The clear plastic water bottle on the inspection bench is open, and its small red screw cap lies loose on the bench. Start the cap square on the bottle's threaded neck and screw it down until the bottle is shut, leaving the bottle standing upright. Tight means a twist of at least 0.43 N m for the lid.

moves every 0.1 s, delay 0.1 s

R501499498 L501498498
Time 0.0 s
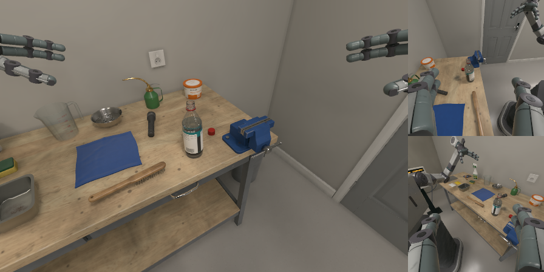C540 R565529326412542523524496597126t500425646i512574647m488574647e632577254 L422532349584540537538504408126t500575645i512426647m488426647e362583273

R501502499 L501502499
R501509500e498513505 L501509500e504512506
R501518500e498524509 L501518500e506523511
R501526502499500500500e499532509 L501525501499500500500e506531512
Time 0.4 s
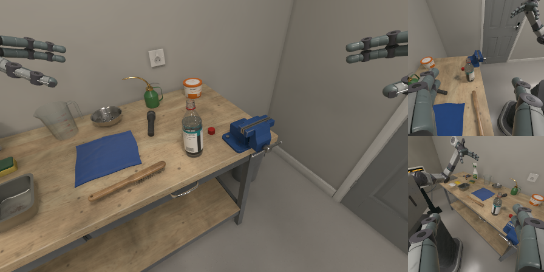C540 R565529326412542523524496597126t500425646i512574647m488574647e631576254 L422533348584540537538504408126t500575645i512426647m488426647e363583273

R501528501e500532507 L501527501e507533511
R501523499e501529507 L501522499e506529510
R500520497e501527507 L501519497e504526509
R500518496e501526508 L500518496e503525509
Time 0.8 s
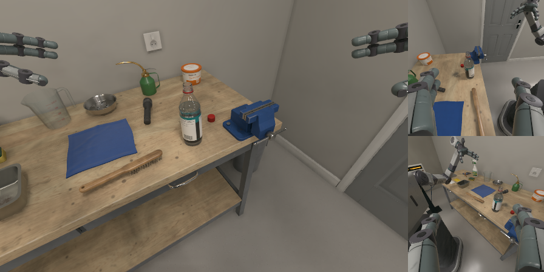C543 R563530321412542523524497597126t500425646i512574647m488574647e630578250 L420533343584540536538503408126t500575645i512426647m488426647e364586271

R500517496e501526509 L500518496e504525510
R500513497e501523511 L500513496e502521511
R500505496501500500500e500515511 L500505497501500500500e501513510
R500499496 L500498497e500504506
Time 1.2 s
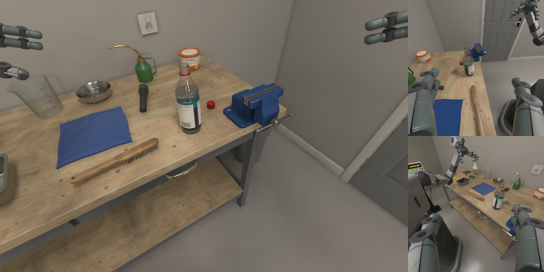C545 R562526315412542523523496597126t500425646i512574647m488574647e629578248 L418529336584540537539504408126t500575645i512426647m488426647e364585269

hold
hold
R501500498
hold
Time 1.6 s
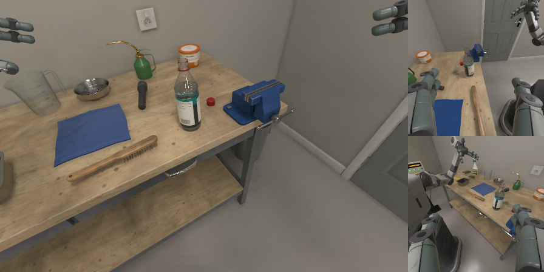C546 R561524313412542523523496597126t500425646i512574647m488574647e629578249 L418527335584540537539504408126t500575645i512426647m488426647e364585271

R499503503500501500500 L503500505498500498500
R495506506499502498500 L505499512496499496500
R488512510498505496500 L510499524491497492500
R482518515498508495500t500501500i500499500m500499500 L515500536485495488500
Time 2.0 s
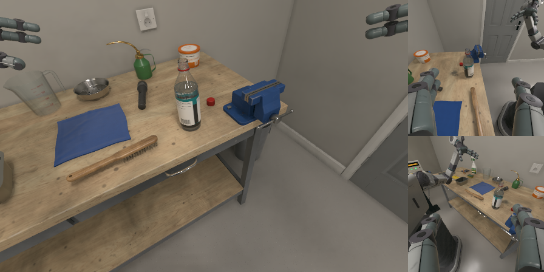C546 R560526315414544524525496597126t500425646i512574647m488574647e629578249 L419527339585538536539499408126t500575645i512426647m488426647e364585271

R477524519498510495500t500503501i500498501m500498501 L519504545481493485500
R473526522498510495500t500501500i500499500m500499500 L520506548479492485500
R471525522498511495500t500502501i500499501m500499501 L522509546478491485500
R470524520499511496500t500508503i500494502m500494502 L523511544477490486500
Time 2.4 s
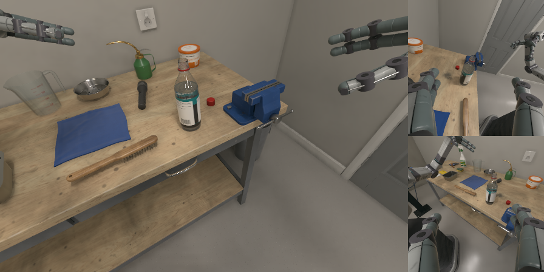C546 R550536324421551534538497592126t500427646i512572647m488572647e628579251 L427530358589531534544465417126t500575645i512426647m488426647e362578273

R471524518499511497500t500502499i500498499m500498499 L524513541477490487500
R471525518499511497500t500506501i500496501m500496501 L524515540476489488500
R471525518500510497500t500495498i500504498m500504498 L524517539476489490500
R471525517500510498500t500499500i500500499m500500499 L525518538475489491500t500499500i500501500m500501500
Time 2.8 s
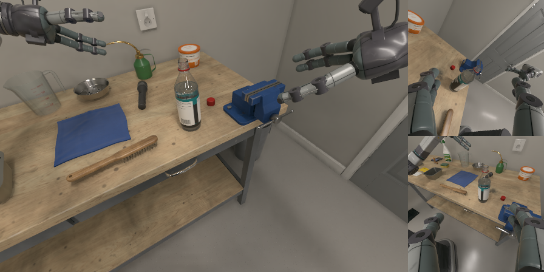C546 R537547333430556545552496585119t500432647i512569648m488569648e625580254 L436537375589528537545432442126t500575645i512426647m488426647e364573279

R470525517500511499500t500508502i500493502m500493502 L526519535475488491500t500497501i500502501m500502501
R468525517501511499500t500502499i500499499m500499499 L528520532475488492500t500499500i500501500m500501500
R467525516501511499500t500503500i500498500m500498500 L527520530476487494500t500496500i500503500m500503500
R466524515501511499500t500509501i500492501m500492501 L528521529476487495500t500489504i500509503m500509503
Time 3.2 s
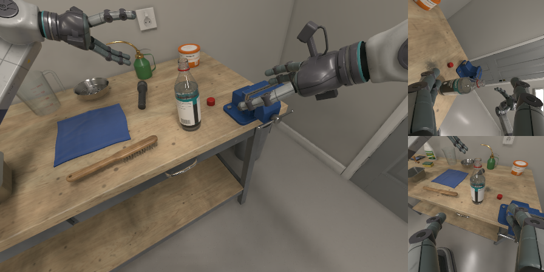C546 R524558341439557555564495577115t500435647i512566648m488566648e620581258 L446546390586531540542412478126t500573646i512428647m488428647e372574289

R467524514501511500500t500499499i500499499m500499499 L528521526476487495500t500498500i500502500m500502500
R466525514502511501500t500503500i500497500m500497500 L528523524476486496500t500497499i500504499m500504499
R467526514502512501500t500494498i500504499m500504499e476512515 L528523522476485498500t500496498i500504499m500504499
R468525513502512501500t500501500i500499500m500499500 L527523520476485499500t500493501i500505501m500505501
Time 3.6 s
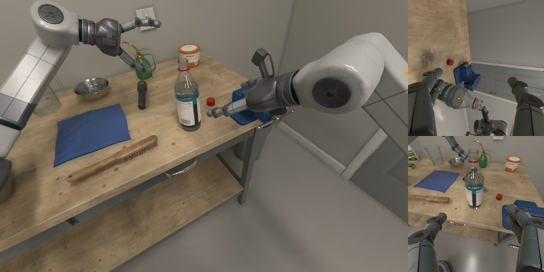C546 R510569349448556565575494566109t500437647i512563647m488563647e613583265 L457557402580541544537409518116t500567646i512434647m488434647e381574298

R468525513502512502500t500498498i500502499m500502499 L527523518476485499500t500501499i500500499m500500499
R468524513503512503500t500499499i500500499m500500499 L526524516476485500500t500498499i500504499m500504499
R470523512503512504500 L525524513476485501500t500493499i500509499m500509499
R473522511504512505500 L526523510477484502500t500490499i500511499m500511499
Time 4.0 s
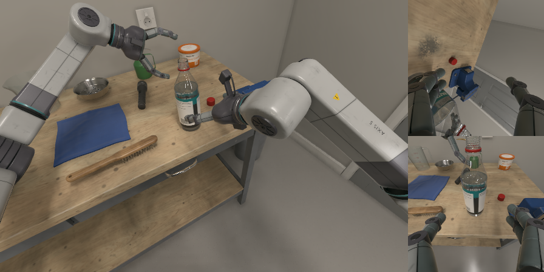C546 R497580355458552574586495551112t500435646i512564647m488564647e602588270 L468568409571556542529422555108t500563646i512438647m488438647e390572305

R481516509503509505500 L526523508477484503500t500491500i500511500m500511500
R489509505502506503500 L527524506477484503500t500493500i500505500m500505500
R496504502501503502500 L527524503477484504500t500495500i500506500m500506500
L526524500477484505500t500494500i500505500m500505500
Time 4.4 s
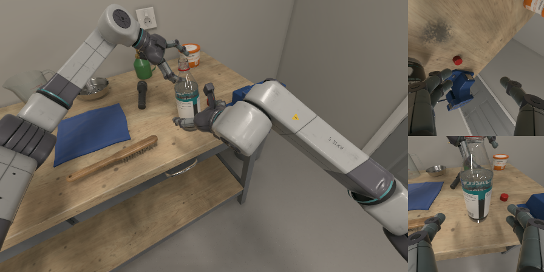C546 R490586359465548581591498541112t500435646i512564646m488564646e593593272 L478579412560572535515446583086t500552646i512449647m488449647e400568312

L526522498477485505500t500493500i500505500m500505500
L526523497477485505500t500492500i500505500m500505500
L525523495478485505500t500493500i500505500m500505500
L523521493479486505500t500501500i500505500m500505500
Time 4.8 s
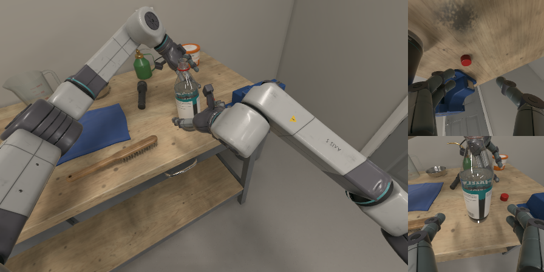C546 R490586359465547581591499541112t500435646i512564646m488564646e592594272 L488590411548585520497478598072t500544646i512455646m488455646e415563318

L518515492484490504500t500501500i500504500m500504500
L512509493490494503500t500497500
L505504494495497502500t500489499i500506500m500506500
L502500496t500498500i500501500m500501500
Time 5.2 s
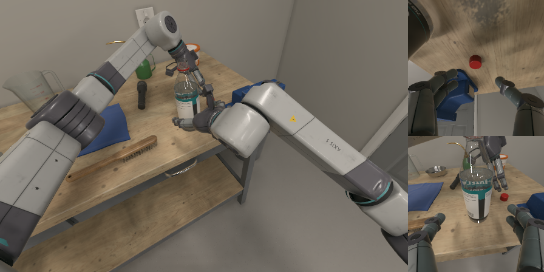C546 R490586359465547581591499541112t500435646i512564646m488564646e592594272 L494597409542590508485498599066t500542646i512459647m488459647e427560320

Lt500501500
L501498498500500500500
hold
L501498498
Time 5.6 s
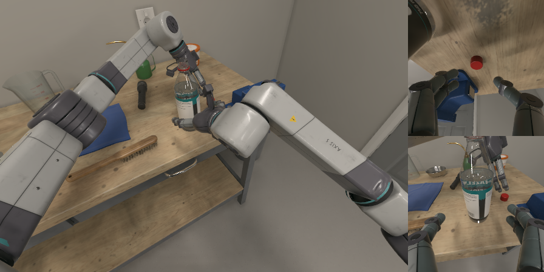C546 R490586359465547581591499541112t500435646i512564646m488564646e592594272 L494597408542591507484499599063t500541646i512461646m488461646e428560320

hold
R501498498
R501497497 L501497497
L501497496
hold
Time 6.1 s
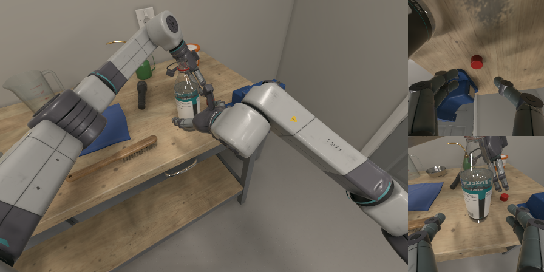C546 R490586359465547581591499541112t500435646i512564646m488564646e592593272 L495596408542591507485499599063t500541646i512460646m488460646e428560320

hold
hold
R499499504 L502502499
R497499510t500503500i500497500m500497500 L503506500t500497500i500503500m500503500
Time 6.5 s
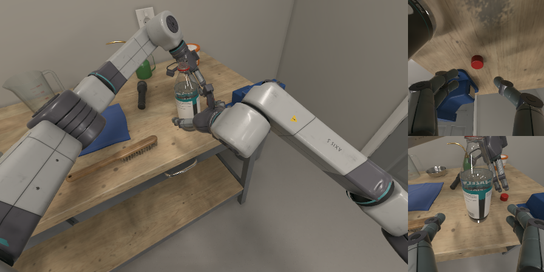C546 R490586359465547581591499541112t500435646i512564646m488564646e592593272 L495596408542591507484499599063t500541646i512460646m488460646e428560320

R494501518t500504501i500497501m500497501 L505515501t500498500i500502500m500502500
R492503524t500510501i500493501m500493501 L506521501t500492499i500506500m500506500
R489507527t500503500i500496500m500496500e480499508 L507523501t500496500i500504500m500504500
R488509527t500507499i500494499m500494499e479500508 L508522500t500495500i500505500m500505500
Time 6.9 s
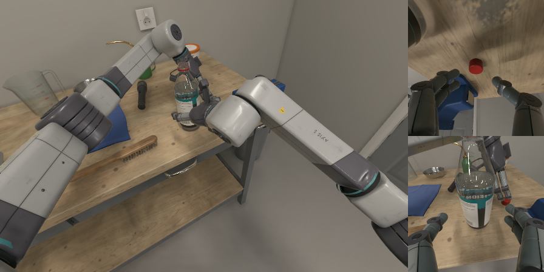C546 R487588368465547581591499541101t500441646i512559647m488559647e588592275 L497604409542591507485499599055t500536645i512464647m488464647e430562321

R490509521t500505499 L507517499t500496500
R493507516t500501500i500496500m500496500 L504514498t500490498i500508499m500508499
R496504510t500499500i500494500m500494500 L503508498t500496500i500504500m500504500
R498502505t500501500 L502504498t500496500i500505500m500505500
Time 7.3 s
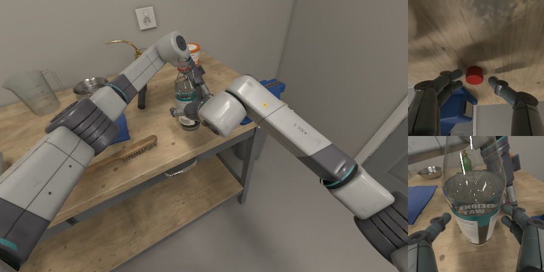C546 R483592376465548581591499541092t500445646i512554646m488554646e581592277 L499611410542591507485499599042t500529644i512470646m488470646e433565320

Rt500503500i500495500m500495500 Lt500497501i500504500m500504500
R500499500t500504500i500495500m500495500 L500499497i500504500m500504500
Rt500504500i500495500m500495500 Lt500496500i500504500m500504500
Rt500504500i500495500m500495500 Lt500496500i500504500m500504500
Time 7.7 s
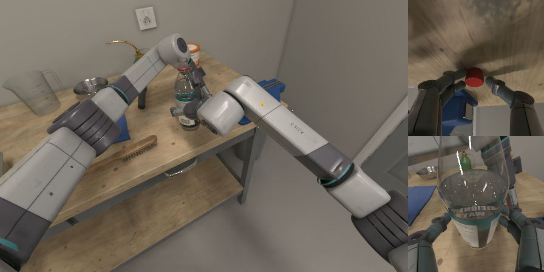C546 R482592378465547581591499541083t500447646i512548646m488548646e580591278 L499612410542591507485499599034t500526645i512474646m488474646e434565320

Rt500504500i500495500m500495500 Lt500496500i500504500m500504500
Rt500504500i500495500m500495500 Lt500499500i500504500m500501500
Rt500504500i500495500m500495500 Lt500501500i500504500m500499500
Rt500504500i500500501m500500501 Lt500495498i500503499m500504499
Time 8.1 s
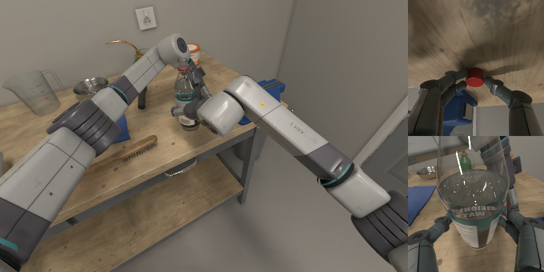C546 R482592378465547581591499541074t500452646i512543646m488543646e580591278 L499612410542591507485499599030t500524646i512477646m488476647e434565320

R500498498t500504500i500501500m500501500 Lt500486496i500508498m500510498
Rt500504500 Lt500480493i500513496m500515496
Rt500504500 Lt500484494i500511496m500512496
Rt500500499 Lt500488496i500510497m500510497
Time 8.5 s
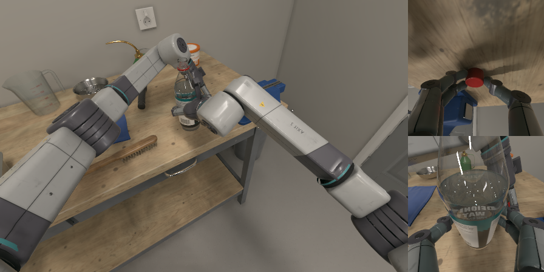C546 R482592378465547581591499541071t500456646i512544647m488544647e580591278 L499612410542591507485499599026t500521645i512477646m488477646e434565320

Rt500507499i500493500m500493500
Rt500515498i500487499m500487499
Rt500521497i500483498m500483498 L501497497
L501491498
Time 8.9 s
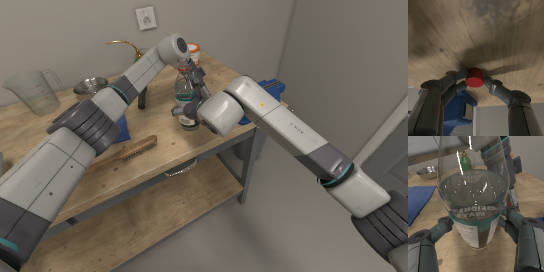C546 R482592378465547581591499541067t500458645i512542647m488542647e580591278 L499612410542591507485499599026t500521645i512478646m488477646e434565320

Rt500522496i500482498m500482498 L500483500
L500467500500499499500
L499454499500498500500
R501498498500501499500 L498444498501497500500
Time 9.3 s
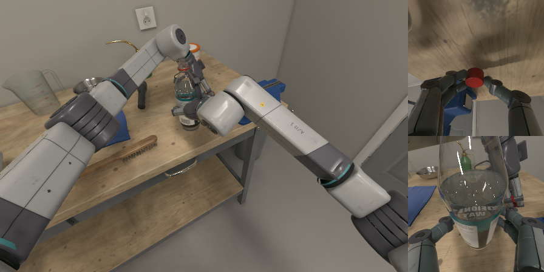C546 R482592378465547581591499541064t500459645i512541646m488541646e580591277 L499603410542590507484500599026t500521645i512478646m488477646e435562320

L498441496500495500500
R501498498500500500500 L497441493500494500500
L497440489500493500500
L496442484500492500500
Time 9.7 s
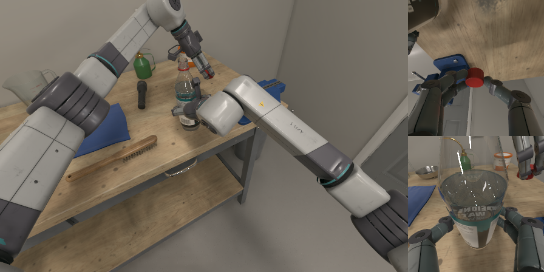C546 R482592378465548581592499540064t500459645i512541646m488541647e580591278 L498580410541590511477499597026t500521645i512478646m488477646e433551321

L494444481500491500500
L492446475500489500500
L489451470500488500500
L485458464500487500500t500487495m500511496e471497495
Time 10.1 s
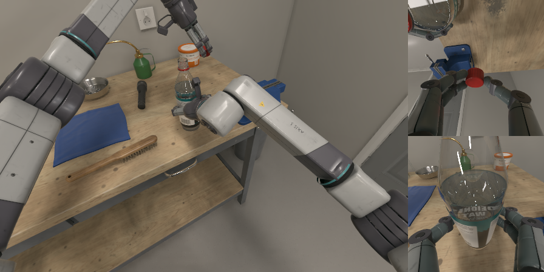C546 R482592378465548581592499540064t500459645i512541646m488541647e580591278 L495557402539590517462499593026t500521645i512478646m488477646e425544320

L482466459499487500500t500485495i500511497m500513496
L478479456499489500500t500484493i500513496m500514495
L477490456499491500500t500483493i500514496
L480501464499494500500
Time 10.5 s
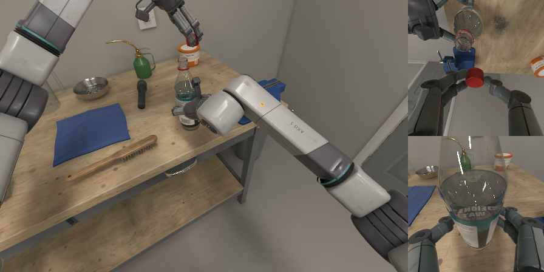C546 R482592378465548581591499540064t500459645i512541646m488541647e580591278 L486545385536590524447499585026t500521645i512478646m488478646e409544316

L486506474
L492506485
L497504492t500486494i500511496m500513496
L499501496500500500500t500489496i500509497m500510497
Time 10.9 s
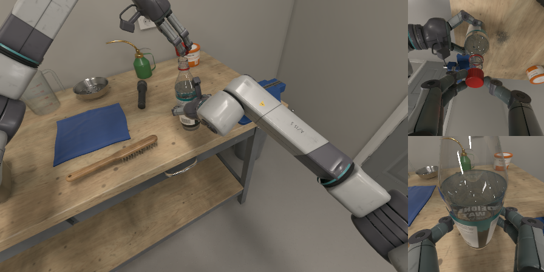C546 R482592378465548581591499540064t500459645i512541646m488541647e580591278 L481548376535590525443499582026t500521645i512478646m488478646e398548312

hold
hold
hold
hold
hold
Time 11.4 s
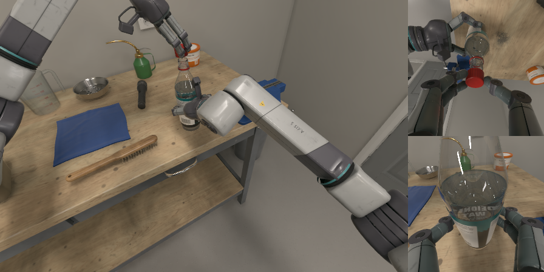C546 R482592378465548581592499540064t500459645i512541646m488541647e580591278 L481548376535590525443499582026t500521645i512478646m488478646e397548312

L501499499499500500500
L502501501497500501500
L502502501497500501500
L502503501497500501500
L501503500498502500500
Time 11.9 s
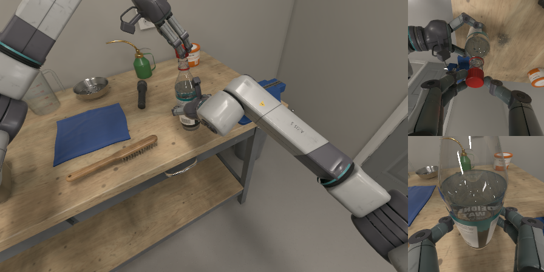C546 R482592378465548581592499540064t500459645i512541646m488541647e580591278 L481549377534591522443502582026t500521645i512478646m488478646e399548312

L501504499499506500500
L500504499500509500500
L501504499500510500500
L501504499501510500500
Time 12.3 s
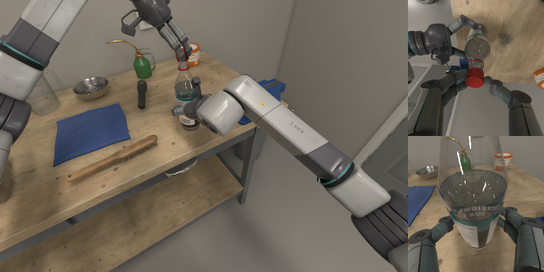C546 R482592378465548581592499540064t500459645i512541646m488541647e580591278 L481551377536592518449503586026t500521645i512478646m488478646e400549313

L501504499501510500500
L501503499500510500500
L501504499500510500500
L501504499500508500500
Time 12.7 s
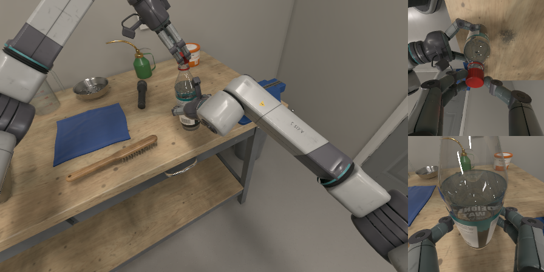C546 R482592378465548581592499540064t500459645i512541646m488541647e580591278 L481554377538592513463503593026t500521645i512478646m488478646e401550313

L500504499500506500500
L501502498
hold
Lt500487495i500510497m500512496
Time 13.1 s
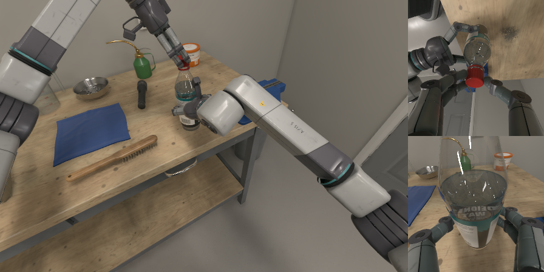C546 R482592378465548581591499540064t500459645i512541647m488541647e580591278 L481556377539592509471503596026t500521645i512478646m488477646e401551314

Lt500485495i500512497m500513496
Lt500483494i500513496m500515495
Rt500524495i500481497m500481497 Lt500491497i500507498m500508498
Rt500525495i500480497 Lt500501500i500500501m500500501
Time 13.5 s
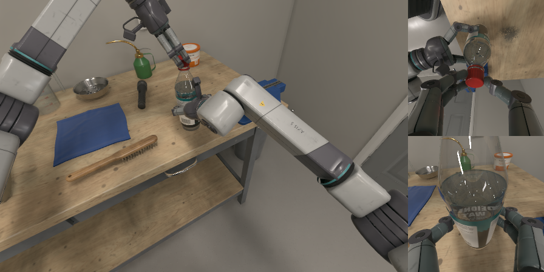C546 R482592378465548581591499540064t500459645i512541647m488541647e580591278 L481556377539592509471503596026t500521645i512478646m488478646e401551314

Rm500480497 Li500499500m500499500
Lt500502500i500498500m500498500
Lt500502500i500498500m500498500
L501500499t500503500i500497500m500497500
